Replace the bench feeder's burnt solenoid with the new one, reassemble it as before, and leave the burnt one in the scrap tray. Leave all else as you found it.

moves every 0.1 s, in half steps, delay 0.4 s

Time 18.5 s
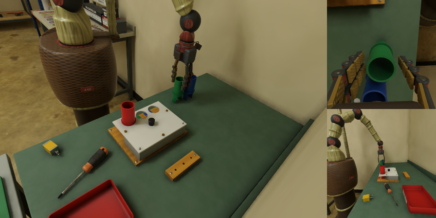C540 R532614441500600500435500576067e468464460

R496420500
R492408495
R481414481
R466436464
R446464444
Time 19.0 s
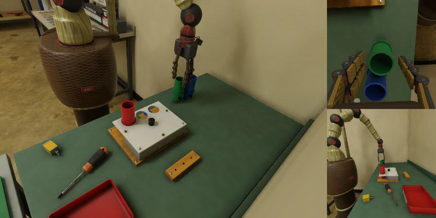C540 R532607441500600500435500576067e465461461

R434480429
R425490421
R423492420
R421494420
R423492420
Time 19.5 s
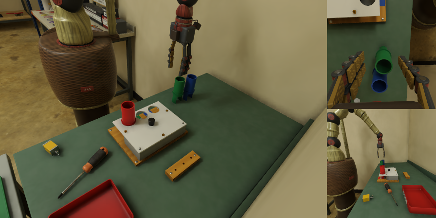C540 R523590431500600500435500576067e452451460

R423494420
R423494417
R423494417
R423494420
R429502426
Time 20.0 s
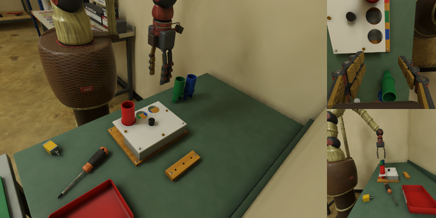C540 R503589408501600500435500576067e441448453

R435514434
R452538452
R470560469
R485576486
R494578498499500502468
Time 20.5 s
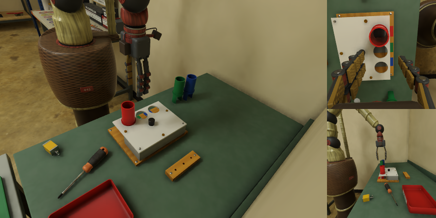C540 R484589387501600501435500576067e433448444

R498560503
R496536502498500499500
R497514501
hold
hold
